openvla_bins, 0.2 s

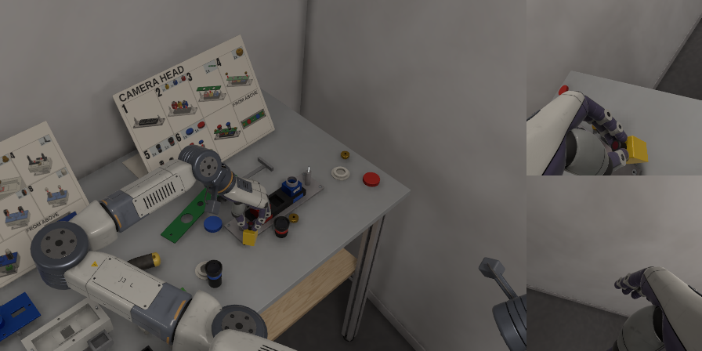R 434 291 867, 0 70 72, 95 -21 21, 96, tips 15 -12 123, 21 106 124, 4 106 125, -13 107 122, -28 104 102. L -28 113 1268, -1 70 72, -99 9 -10, 7, tips 16 -33 124, 23 -54 125, 7 -57 126, -10 -40 60, -21 -39 54. Base. Camera 1097, 0 -70 -72

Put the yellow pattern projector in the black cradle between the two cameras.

128 128 128 128 128 128 255 128 128 128 128 128 128 128 128 128 128 128 128 128 128 128 136 108 133 128 110 108 0 128 127 127 128 128 127 128 128 128 128 128 127 128 128 127 128 128 128
